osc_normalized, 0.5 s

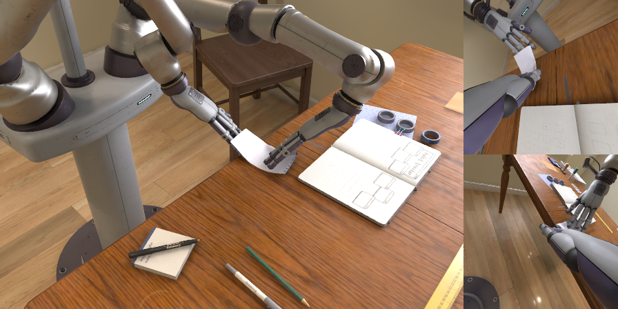R 335 67 752, -16 -9 -98, 87 47 -18, 34, tips 61 114 82, 33 159 106, 5 170 111, -22 160 106. L 634 158 756, 29 -12 -95, 84 51 19, 35, tips 61 -114 82, 34 -161 103, 6 -172 108, -22 -160 106. Camera 943 -562 1441, -47 59 -65, 79 62 0

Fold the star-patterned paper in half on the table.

[0.000, 0.000, 0.000, 0.000, 0.000, 0.000, 0.36, 0.000, 0.000, 0.000, 0.000, 0.000, 0.000, 0.000, 0.000, 0.000, 0.000, 0.000, 0.000, 0.000, 0.000, 0.000, 0.000, 0.000, 0.000, 0.40, 0.000, 0.000, 0.000, -0.004, 0.017, 0.017, 0.000, 0.004, 0.008, 0.000, 0.000, 0.000]
